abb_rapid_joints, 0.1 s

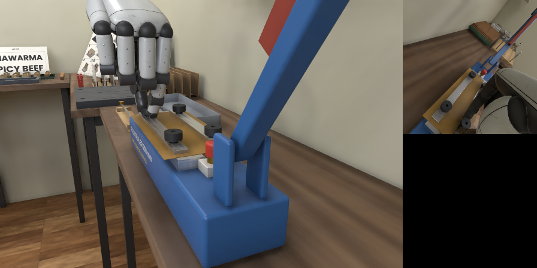R joints -14 -4 100 -71 107 63, 518 -26 102, -1 0 -100, 16 -99 0, 6, tips 21 46 176, 22 85 179, 9 61 101, -14 57 90, -30 56 81. Torso joints 203. Base. Camera 411 -507 205, 37 88 -31, 92 -39 0
MoveAbsJ [-13.7,-3.8,99.9,-70.6,106.6,63.0], vmax, fine, tool0;
g_MoveTo 5.9;
Set_thumb [21.3,45.7,176.4];
Set_index [22.2,84.9,178.7];
Set_middle [9.1,61.0,101.1];
Set_ring [-13.8,56.8,89.9];
Set_little [-29.6,55.6,80.7];
Set_torso [202.8];
Set_base [0.0,0.0,0.0];

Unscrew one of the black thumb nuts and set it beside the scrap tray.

MoveAbsJ [-13.5,-5.8,101.9,-68.7,102.0,60.7], vmax, fine, tool0;
g_MoveTo 0.0;
Set_thumb [22.3,55.3,174.3];
Set_index [23.9,73.7,175.4];
Set_middle [9.1,61.3,97.4];
Set_ring [-13.8,56.8,85.8];
Set_little [-28.9,56.6,77.9];
Set_base [0.1,0.1,0.0];
